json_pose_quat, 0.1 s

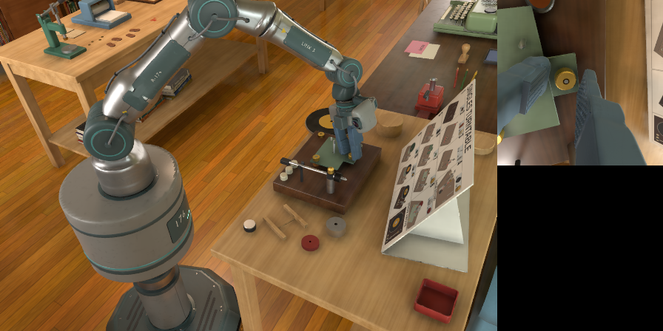R 650 198 77, 18 -16 -97, 72 -65 24, 30. Base. Camera 662 -810 876, -24 73 -63, 97 23 -10
{"arm": {"position": [0.650, 0.198, 0.077], "rotation": [0.112, 0.907, 0.404, 0.049], "gripper": 0.030}, "base": [0.000, 0.000, 0.000]}

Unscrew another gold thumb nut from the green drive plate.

{"arm": {"position": [0.650, 0.197, 0.070], "rotation": [0.112, 0.907, 0.404, 0.048], "gripper": 0.027}}
